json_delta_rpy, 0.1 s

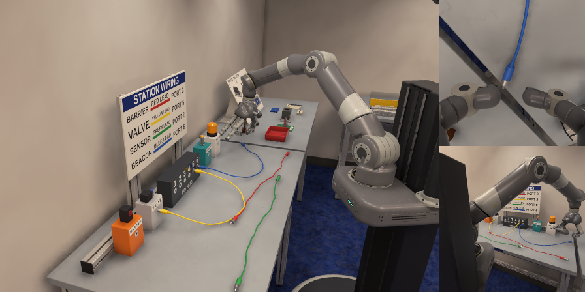R 407 -612 67, 8 -6 -99, 88 47 4, 23, tips 0 -24 158, 30 125 157, 0 22 160, -30 124 158. Base. Camera 694 1021 699, -9 -92 -39, -100 10 1

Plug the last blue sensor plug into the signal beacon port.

{"arm": {"position": {"x": 0.1, "y": 0.2, "z": -5.2}}}
